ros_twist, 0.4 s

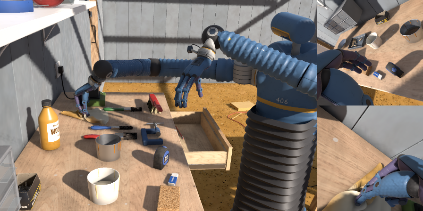R 794 -693 192, -1 3 -100, 48 -87 -3, 0, tips 16 27 145, 16 42 143, 6 37 77, -9 32 64. L 741 -139 386, 0 0 -100, -100 0 0, 116, tips 15 27 139, 23 -111 142, 6 -111 142, -10 -112 137. Camera 1622 431 742, -73 -59 -35, -64 77 3

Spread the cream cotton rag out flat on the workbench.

right_twist: {linear: {x: 0.004, y: 0.000, z: 0.011}, angular: {x: -0.02, y: -0.01, z: 0.02}}
right_gripper: {position: 0.000}
right_thumb: {thumb_x: 0.000, thumb_y: 0.000, thumb_z: 0.000}
right_index: {index_x: 0.000, index_y: 0.000, index_z: 0.000}
right_middle: {middle_x: 0.002, middle_y: 0.002, middle_z: -0.004}
right_ring: {ring_x: 0.000, ring_y: 0.003, ring_z: -0.006}
left_twist: {linear: {x: 0.000, y: 0.000, z: 0.000}, angular: {x: 0.00, y: 0.00, z: 0.00}}
left_gripper: {position: 0.116}
left_thumb: {thumb_x: 0.000, thumb_y: 0.000, thumb_z: 0.000}
left_index: {index_x: 0.000, index_y: 0.000, index_z: 0.000}
left_middle: {middle_x: 0.000, middle_y: 0.000, middle_z: 0.000}
left_ring: {ring_x: 0.000, ring_y: 0.000, ring_z: 0.000}
